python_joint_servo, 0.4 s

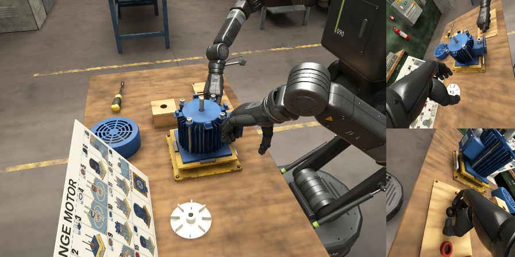R joints 71 53 -103 94 102 -30 -43, 434 -185 4, 0 1 -100, 34 94 1, 23, tips 16 21 106, 17 73 107, 6 43 74, -10 40 66, -21 39 60. L joints 50 49 -24 94 82 -89 -28, 497 288 243, 0 0 -100, -57 82 0, 59, tips 15 -10 125, 21 -84 126, 4 -84 125, -13 -85 122, -28 -87 109. Torso joints 305. Base. Camera 720 756 702, -15 -76 -64, -98 20 -1
right.servo_j([1.238, 0.920, -1.795, 1.648, 1.772, -0.526, -0.752])
right.gripper.move(0.023)
right.move_thumb(0.016, 0.021, 0.106)
right.move_index(0.017, 0.073, 0.107)
right.move_middle(0.006, 0.043, 0.074)
right.move_ring(-0.010, 0.040, 0.066)
right.move_little(-0.021, 0.039, 0.060)
left.servo_j([0.876, 0.852, -0.413, 1.646, 1.423, -1.549, -0.490])
left.gripper.move(0.059)
left.move_thumb(0.015, -0.010, 0.125)
left.move_index(0.021, -0.084, 0.126)
left.move_middle(0.004, -0.084, 0.125)
left.move_ring(-0.013, -0.085, 0.122)
left.move_little(-0.028, -0.087, 0.109)
torso.move(0.305)
base.move(0.000, 0.000, 0.000)

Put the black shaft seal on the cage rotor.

right.servo_j([1.237, 0.919, -1.796, 1.646, 1.772, -0.526, -0.753])
right.gripper.move(0.015)
right.move_thumb(0.017, 0.027, 0.106)
right.move_index(0.017, 0.070, 0.107)
right.move_middle(0.006, 0.044, 0.073)
right.move_ring(-0.010, 0.041, 0.066)
right.move_little(-0.021, 0.039, 0.059)
left.gripper.move(0.060)
left.move_thumb(0.015, -0.009, 0.125)
